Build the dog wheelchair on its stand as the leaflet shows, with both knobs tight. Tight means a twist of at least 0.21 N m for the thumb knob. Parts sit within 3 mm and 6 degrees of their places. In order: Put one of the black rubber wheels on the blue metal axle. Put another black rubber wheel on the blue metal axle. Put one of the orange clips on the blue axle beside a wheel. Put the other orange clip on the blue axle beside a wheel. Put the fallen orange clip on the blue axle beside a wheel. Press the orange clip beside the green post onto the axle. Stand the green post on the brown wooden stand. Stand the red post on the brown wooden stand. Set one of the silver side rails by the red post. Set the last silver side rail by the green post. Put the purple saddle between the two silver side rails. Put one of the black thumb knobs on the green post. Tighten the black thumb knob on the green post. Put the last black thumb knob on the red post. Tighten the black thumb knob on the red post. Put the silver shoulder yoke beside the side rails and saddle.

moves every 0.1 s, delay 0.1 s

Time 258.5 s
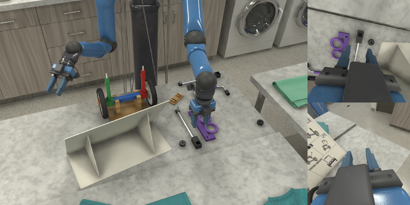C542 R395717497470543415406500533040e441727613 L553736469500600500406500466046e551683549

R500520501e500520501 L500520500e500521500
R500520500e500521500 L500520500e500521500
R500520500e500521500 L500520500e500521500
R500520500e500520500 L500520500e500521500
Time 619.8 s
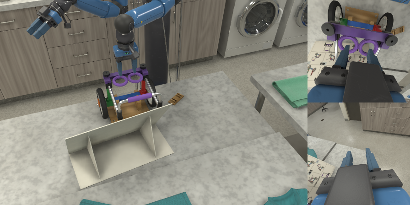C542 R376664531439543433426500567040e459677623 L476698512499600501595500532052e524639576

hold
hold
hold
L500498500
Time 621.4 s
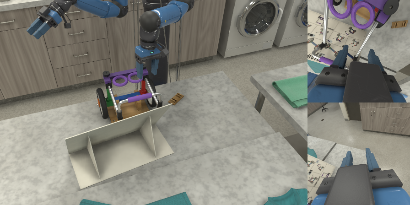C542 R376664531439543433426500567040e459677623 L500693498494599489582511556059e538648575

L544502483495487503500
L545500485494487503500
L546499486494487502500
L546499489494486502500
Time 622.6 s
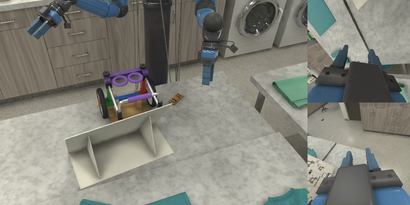C542 R376664531439543433426500567040e459677623 L561691486497591458533540585059e566663586

L545494509493487501500
L543494510494487501500
L540494511494488501500
L534494510495490501500
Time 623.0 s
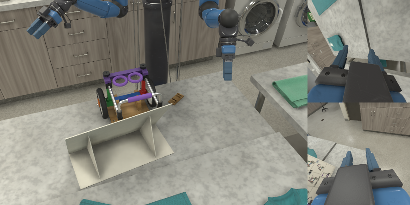C542 R376664531439543433426500567040e459677623 L581689490504586449514550586059e572667594

L527495508496493501500
L518497506497495500500
L511498505498496500500
L505499503
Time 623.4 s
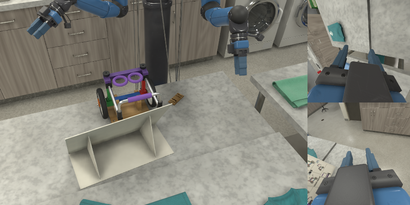C542 R377664531439542433426500567040e459677623 L593687493509583445503555583059e575669598

hold
L500500500
hold
hold
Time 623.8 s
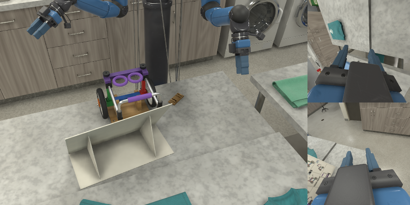C542 R376664531439543433426500567040e459677623 L595686494510582444502556583059e575669599

hold
hold
hold
hold
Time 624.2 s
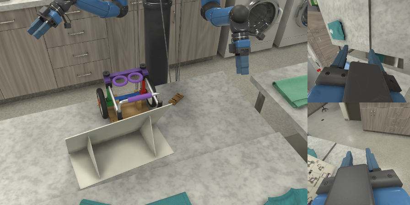C542 R376664531439543433426500567040e459677623 L595687494510582444502556583059e575669599

hold
hold
hold
hold
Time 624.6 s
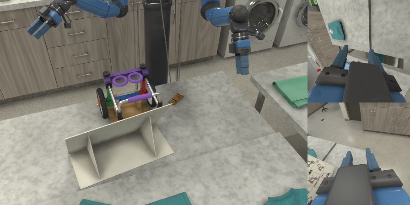C542 R376664531439543433426500567040e459677623 L595687494510582444502556583059e575669599

done
